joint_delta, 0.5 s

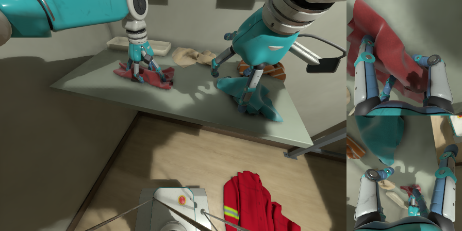R joints 63 45 -74 129 43 -90 0, 401 -140 900, 44 2 -90, -7 100 -1, 60, tips 0 -37 123, 92 0 112, 0 37 123, -92 0 112. L joints 60 9 -43 42 46 -85 15, 562 111 783, 0 0 -100, -94 34 0, 47, tips 0 30 122, 80 0 120, 0 -30 123, -81 0 120. Torso joints 467. Base. Head 0 52. Camera 152 0 1053, 61 0 -79, 0 -100 0

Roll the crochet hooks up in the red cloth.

R500500500500500500500501t500501500i504500496m500500500r496500496 L503508505519503482506485t500491497i499500500m500514496r505500503 B500500500 E499500
